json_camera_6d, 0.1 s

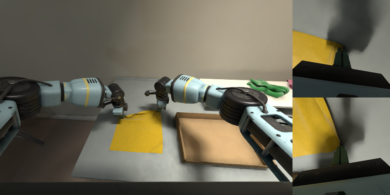R 88 82 684, 0 70 72, -1 -72 70, 1. L -154 121 663, 0 70 71, 0 -71 70, 2. Base. Head 0 46. Camera 572, 0 -70 -72
{"right": {"position": [0.088, 0.082, 0.684], "rotation": [-1.000, 0.007, -0.003, -0.007, -0.715, 0.699], "gripper": 0.001}, "left": {"position": [-0.154, 0.121, 0.663], "rotation": [-1.000, -0.006, -0.001, 0.003, -0.715, 0.700], "gripper": 0.002}, "base": [0.000, 0.000, 0.000], "head": [-0.001, 0.798]}

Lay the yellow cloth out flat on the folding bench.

{"right": {"position": [0.088, 0.077, 0.671], "rotation": [-1.000, -0.006, 0.009, 0.011, -0.715, 0.699], "gripper": 0.000}, "left": {"position": [-0.156, 0.114, 0.654], "rotation": [-1.000, -0.015, 0.008, 0.016, -0.714, 0.699], "gripper": 0.000}, "base": [0.000, 0.000, 0.000], "head": [-0.001, 0.798]}
